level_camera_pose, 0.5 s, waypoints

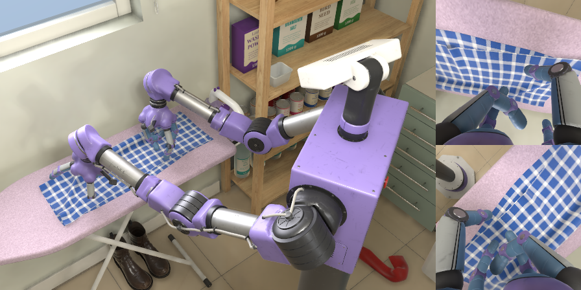R -256 1198 1234, -10 97 -22, -63 10 77, 43, tips 0 -60 179, -26 0 113, 0 3 174, -47 0 179. L -459 1188 1075, -16 94 30, 5 31 -95, 52, tips 0 59 179, -25 0 114, 0 -12 179, -139 0 161. Camera 1255, -2 69 72, 100 2 0
R436799558490597478437510577043t500500500i500500500m500500500r500500500 L385797519484594530505531405052t500500500i500500500m500500500r500500500

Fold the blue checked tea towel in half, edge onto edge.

R424801546482591463436518575043 L392800526499593537505537407052
